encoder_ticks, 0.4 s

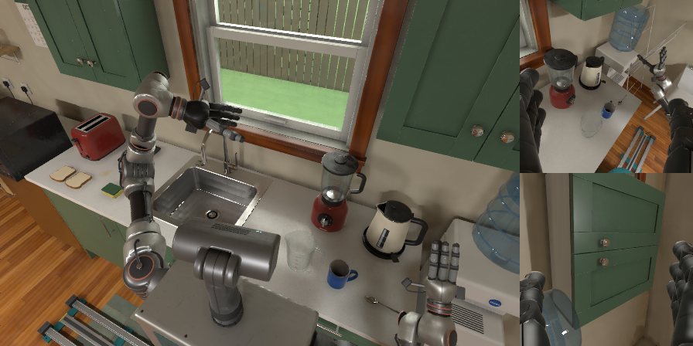R joints -9 26 17 128 -9 13 31, 495 -430 416, 73 21 65, -68 13 72, 126, tips 0 -75 145, 23 74 147, 0 74 147, -23 74 147. L joints 99 46 -29 98 -73 88 -73, 441 184 680, 46 -79 -40, -82 -56 16, 126, tips 0 76 145, 23 -74 147, 0 -74 147, -23 -74 147. Torso joints 803. Base. Camera -166 -189 1128, 67 33 -66, 44 -90 -1
1943,2345,2239,3499,1945,2199,2397,126,0,-75,145,23,74,147,0,74,147,-23,74,147,3172,2575,1718,3165,1222,3049,1216,126,0,76,145,23,-74,147,0,-74,147,-23,-74,147,803,0,0,2048

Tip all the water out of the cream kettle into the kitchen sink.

1895,2359,2212,3550,2125,1986,2631,126,0,-75,145,23,74,147,0,74,147,-23,74,147,3172,2575,1718,3164,1221,3049,1216,126,0,76,145,23,-74,147,0,-74,147,-23,-74,147,803,0,0,2048
